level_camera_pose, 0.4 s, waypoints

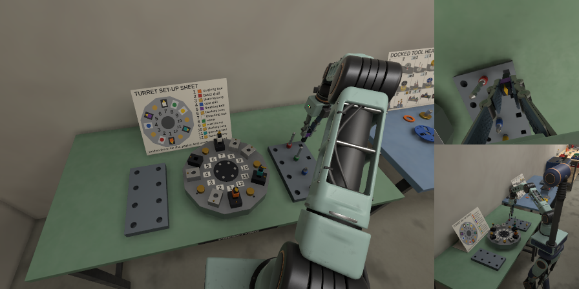R 401 636 623, 0 100 1, 98 0 20, 19. Base. Camera 723, 0 76 65, 100 0 0
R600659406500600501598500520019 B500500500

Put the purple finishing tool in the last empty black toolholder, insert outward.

R594634404500600500598500521009 B499500500
